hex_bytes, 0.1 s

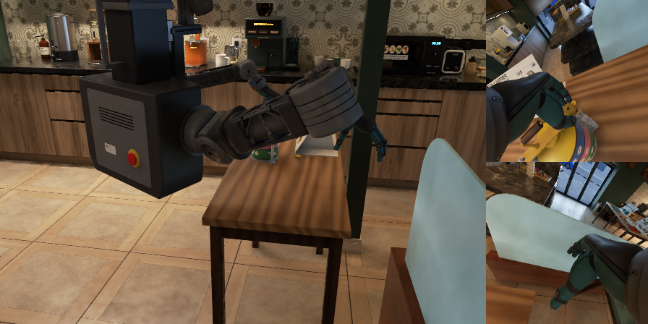R 315 385 1033, 5 99 14, 90 1 -43, 96, tips 15 -12 123, 21 106 124, 4 106 125, -13 107 122. L 125 459 1602, 0 100 0, -99 0 -12, 31, tips 16 -23 124, 24 -69 125, 7 -69 125, -10 -42 57. Base. Camera 1438, 0 38 93, 100 0 0

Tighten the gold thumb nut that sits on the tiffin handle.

8008008008008008000008008008008008008008008008008008008008008008007F97FD5C4AA1800800800800800800800800800800808813800800800
